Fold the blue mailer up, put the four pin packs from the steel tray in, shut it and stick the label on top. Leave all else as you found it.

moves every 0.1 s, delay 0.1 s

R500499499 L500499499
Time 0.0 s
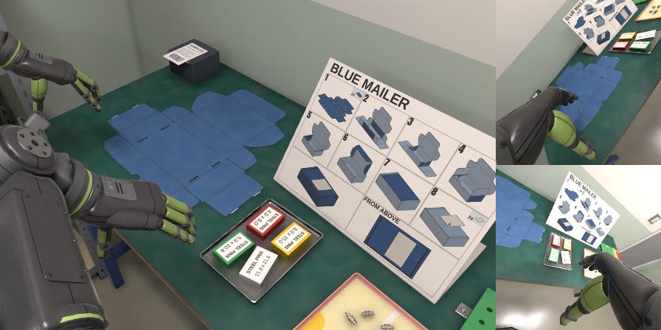C544 R465620339500600500592500539096t515488623i521606624m504606625r487607622l472604602e473587259 L409627424500600501408500461096t515512623i521394624m504394625r487393622l472396602e333630407

Lt507496501i500497499m500499500
Lt537474501i501491496m500491499r500496499
Lt557443487i503475486m500478495r499487495l497496497
Lt549419466i505470479m500462483r497472485l494491493
Lt509414453i504473478m500465480r496470480l490484486
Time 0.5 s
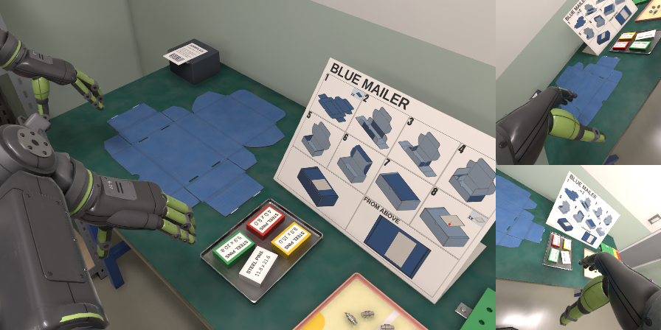C544 R465620339500600500592500539096t515488623i521606624m504606625r487607622l472604602e473587259 L409627424500600500408500461088t554487623i522384620m504383624r487388620l471395602e333630407

Lt485441465i503485485m501479484l491484485
Lt480470482i501495495m501492492r498491492l495493493
Li500500499m500499498l498497497
Lt496498499i499518510m500509506r500504504l499498497
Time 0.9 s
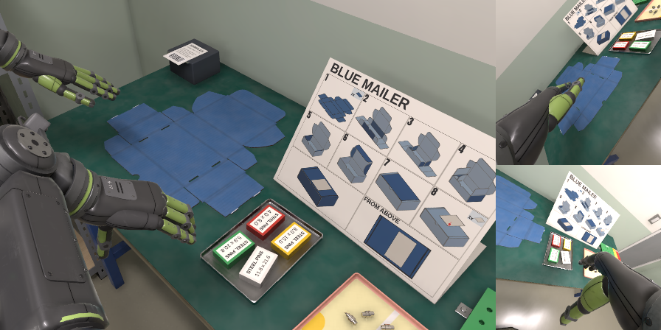C544 R465620339500600500592500539096t515488623i521606624m504606625r487607622l472604602e473587259 L409627424500600500408500461031t563401577i526361602m505349606r483358600l462380590e333630407

Lt502502502i498541510m500534514r502524514l501509505
Lt502504503i497550500m500556508r503547513l504529510
Lt504505503i498536491m500551496r503549503l506544503
Lt504503501r502536493l505535495
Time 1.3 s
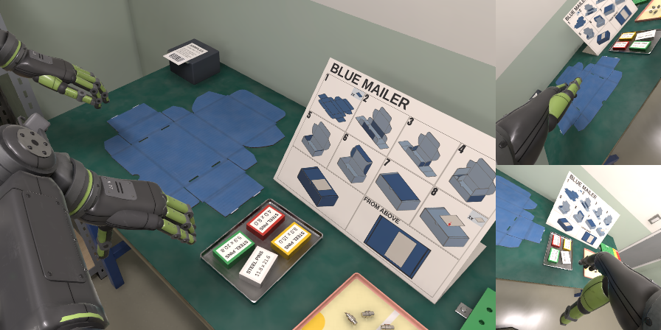C544 R465620339500600500592500539096t515488623i521606624m504606625r487607622l472604602e473587259 L409627424500600500408500461000t561400578i524403613m504386620r485384614l463394598e333630407

Li500505497
Lt501501501m500503498
Lt500501501r500503498l500503498
Lm500501500
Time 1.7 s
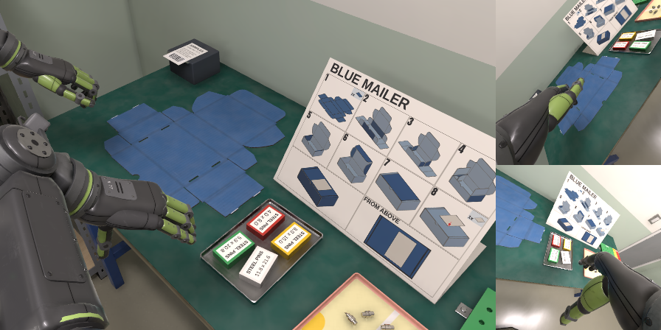C544 R465620339500600500592500539096t515488623i521606624m504606625r487607622l472604602e473587259 L409627424500600500408500461000t564404579i523419605m505415611r487420607l468429593e333630407

Ri501500500r500489501l500498501
Ri502500500m501500500r500458494l502476507
Ri502500500m502500500r502437467l506446496
Rr503451448l507440468
Rl505463455
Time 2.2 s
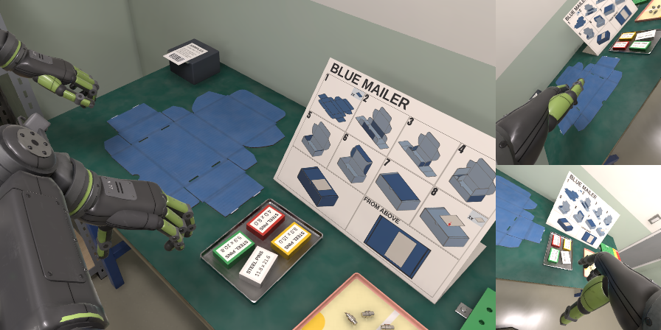C544 R465620339500600500592500539096t515488623i523605624m505606625r488561612l474575609e473587259 L409627424500600500408500461000t564404580i523419605m505416611r487422606l468431591e333630407

Rl501490466
Rl500500486
Rr500500498l500502495
R500498499r500501496l500501497 L500497499
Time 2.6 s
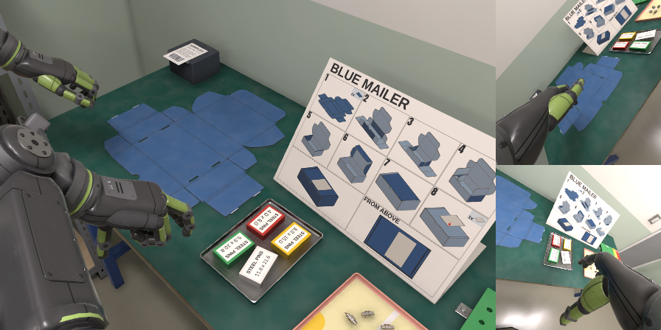C544 R465620339500600500592500539096t515488623i523606624m506606625r490540571l478538563e473587259 L409627424500600500408500461000t564404580i523419605m505416611r487422606l468431591e333630407

R500493499e500493501 L500492499e500494500
R500486498r500500498e500486501 L500485498e500488500
R500480498r500500499e500480501 L500480498e499482500
R500476499e499478502 L500476499e500478500
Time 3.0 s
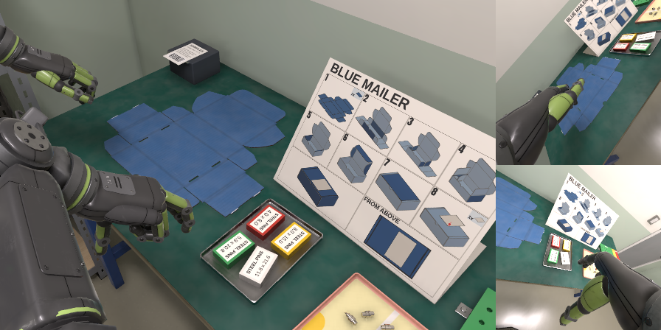C544 R465617339500600500592500539096t515488623i523606624m506606625r490540567l478539560e473583259 L409624424500600501408500461000t564404580i523419605m505416611r487422606l468431591e333627407

R500471499e498475502 L500471499e501474501
R499472499e498475501 L500472499e501475501
R500476499e499477501 L500476499e500478500
R500479499e499479501 L500478499e499480500
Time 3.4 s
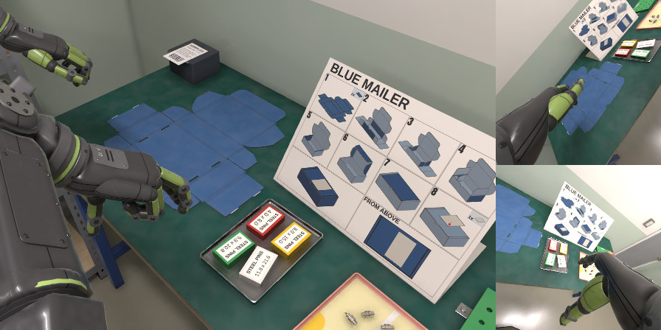C544 R465605339500600500592500540096t515488623i523606624m506606625r490540566l478539560e472571259 L409612424500600501408500461000t564404580i523419605m505416611r487422606l468431591e334614407

R500480499e500481501 L500480499e499482500
R500479498e500480501 L499479498e500482500
R500477498e499478501 L499477498e500479500
R499479498e499479501 L500479498e499480500
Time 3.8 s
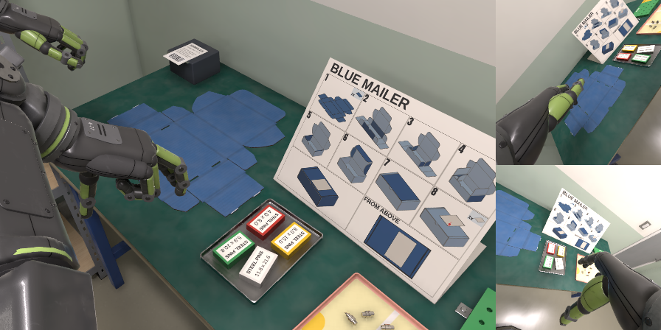C544 R465597339500600500592500540096t515488623i523606624m506606625r490540566l478539560e472564259 L409604424500600500408500461000t564404580i523419605m505416611r487422606l468431591e334607407

R499480499e499480502 L500479499e500481500
R499480499e500481502 L499478499e500481500
R500479499e500480502 L499478499e500481500
R500479498e500479501 L500479498e500481500
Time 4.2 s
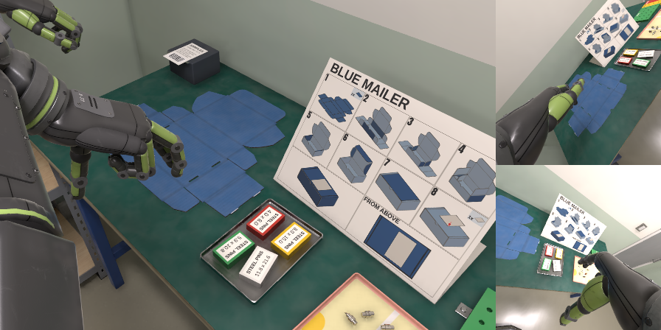C544 R465588339500600500592500539096t515488623i523606624m506606625r490540566l478539560e472556259 L409595424500600501408500461000t564404580i523419605m505416611r487422606l468431591e334598407

R500482498e500480501 L500481498e499483499
R499487498e501485502 L499487498e498488499
Re501493501 L499494499
hold
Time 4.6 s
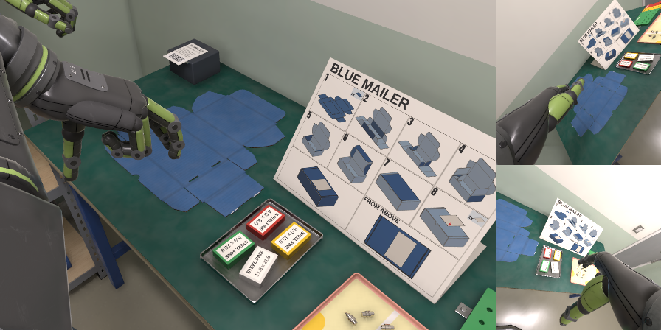C544 R465581339500600500592500539096t515488623i523606624m506606625r490540566l478539560e473548259 L409588424500600500408500461000t564404580i523419605m505416611r487422606l468431591e333591407

R499499499
hold
hold
hold
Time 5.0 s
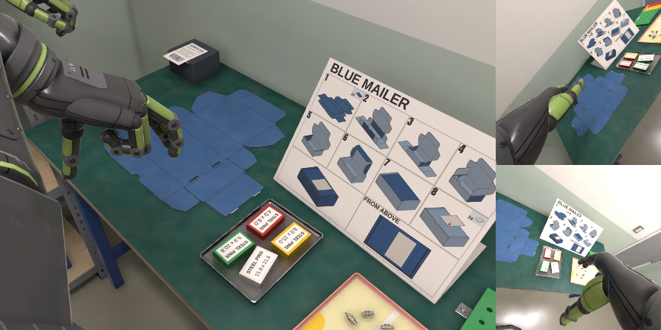C544 R465581339500600500592500539096t515488623i523606624m506606625r490540566l478539560e473547259 L409588424500600500408500461000t564404580i523419605m505416611r487422606l468431591e333591407

R499499499
R497501500501500502500
R495503503503499506500
R492505505505499509500e503506500
R489507507506499511500e503506499
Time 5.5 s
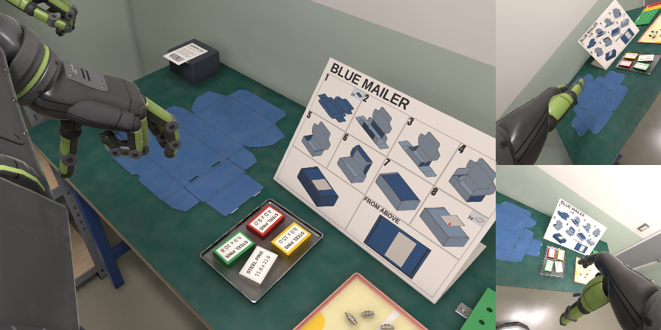C544 R464582341494600503591504540096t515488623i523606624m506606625r490540566l478539560e474548259 L409588424500600500408500461000t564404580i523419605m505416611r487422606l468431591e333591407

R485508509507498514500e504508500
R482508511508499518500e506513500
R479507513510500522500e507516500
R476505515511500525500e508519499
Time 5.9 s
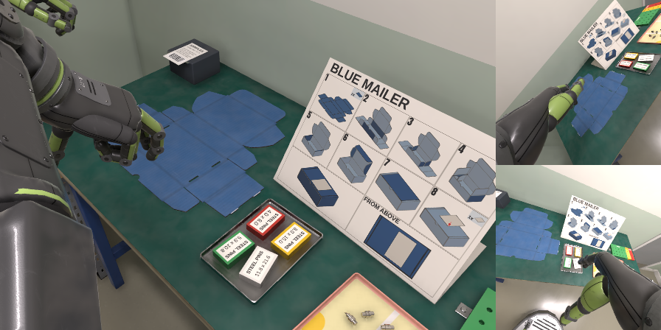C544 R456586346471595513588521543096t515488623i523606624m506606625r490540566l478539560e476552259 L409588424500600500408500461000t564404580i523419605m505416611r487422606l468431591e333591407

R475501515512501528500e508520498
R474497516513502531500e508522498
R474491516514504534500e509525495
R476483516514506538500e508526496
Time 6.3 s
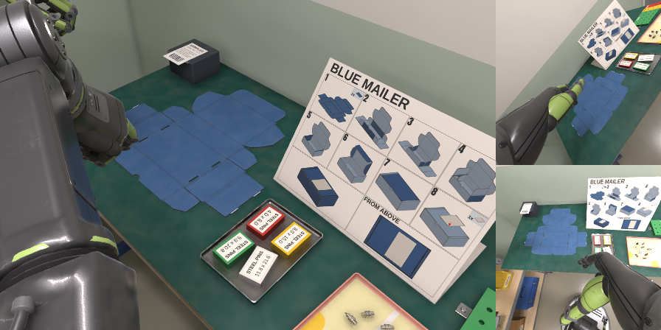C544 R442585355431565532571552548096t515488623i523606624m506606625r490540566l478539560e480564257 L409588424500600500408500461000t564404580i523419605m505416611r487422606l468431591e333591407

R482477516514508541500e508530494
R490470515514510544500e507532494
R500465513513511547500e506532492
R513461511513513550500e505536491
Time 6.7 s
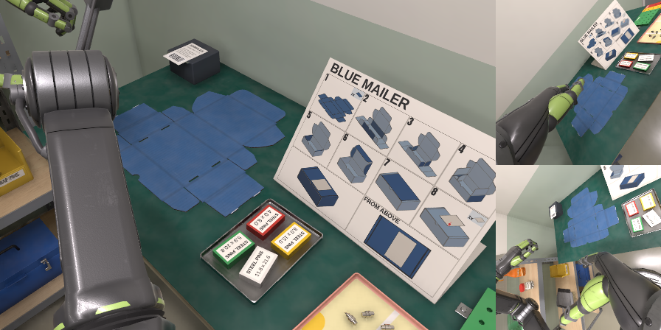C544 R437573362413513548541575553096t515488623i523606624m506606625r490540566l478539560e483573255 L409588424500600500408500461000t564404580i523419605m505416611r487422606l468431591e333591407

R528461509512515553500e503538492
R543464506511516555500e501538491
R559472502510517557500e500536488
R575482497509519558500
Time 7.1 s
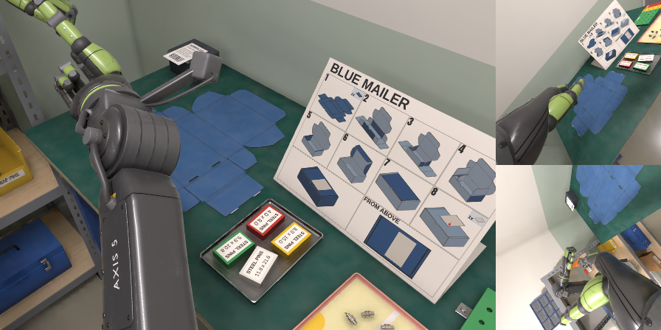C544 R452555367445444562491578562096t515488623i523606624m506606625r490540566l478539560e484588251 L409588424500600500408500461000t564404580i523419605m505416611r487422606l468431591e333591407

R587498491508520560500
R595515484507521561500
R598535477507522561500
R595551470507523558500
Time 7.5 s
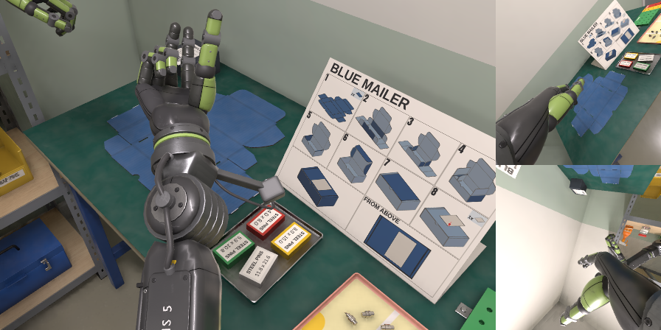C544 R493557363528424559455544578096t515488623i523606624m506606625r490540566l478539560e483604245 L409588424500600500408500461000t564404580i523419605m505416611r487422606l468431591e333591407

R585557464507524553500e490529487
R571548458507526544500e493519488
R557538454506526537500
R548533450507526533500
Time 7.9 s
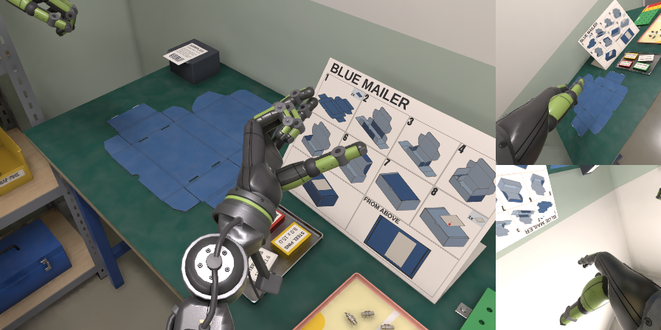C544 R529580346588463530469505595096t515488623i523606624m506606625r490540566l478539560e479615238 L409588424500600500408500461000t564404580i523419605m505416611r487422606l468431591e333591407

R540533448507526530500e498505491
R532537446506526529500e499502491
R524537445506526527500e499502491
R515537446506526526500e498503493
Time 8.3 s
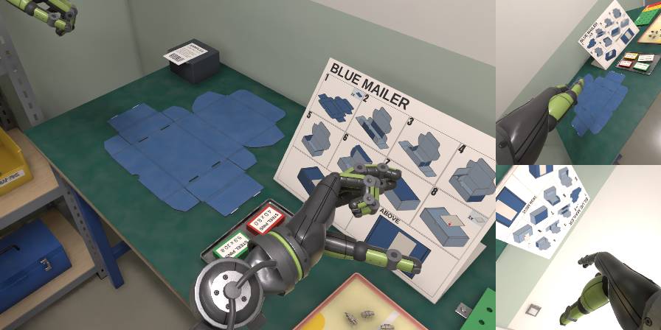C544 R546597323600505492508490599096t515488623i523606624m506606625r490540566l478539560e478617233 L409588424500600500408500461000t564404580i523419605m505416611r487422606l468431591e333591407

R509536451509526527500e498503499
R505532466517527529500e499502512
R501527488526526530500e499502528
R497522505530525528500e498501536
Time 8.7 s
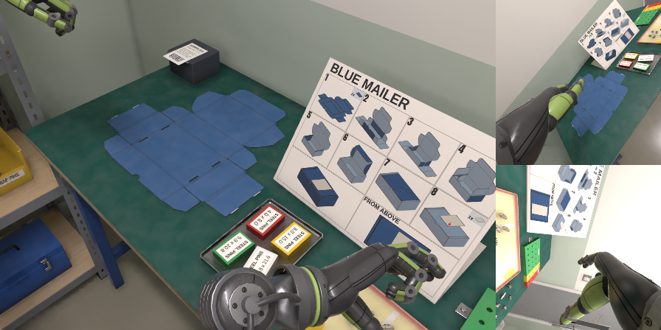C544 R549616305574555463554482582096t515488623i523606624m506606625r490540566l478539560e477619236 L409588424500600501408500461000t564404580i523419605m505416611r487422606l468431591e333591407

R492519514530524526500e496500538
R488518516527522525500e495499536
R485518517523520523500e494498532
R482517517519519522500e494497529
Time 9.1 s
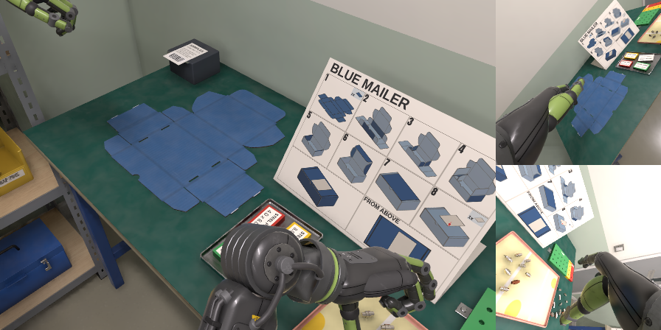C544 R545625311539587472582481554096t515488623i523606624m506606625r490540566l478539560e476619247 L409588425500600500408500461000t564404580i523419605m505416611r487422606l468431591e333591407

R481515517516517520500e494497526
R481513516513515518500
R482511516511513515500
R483508515509511513500
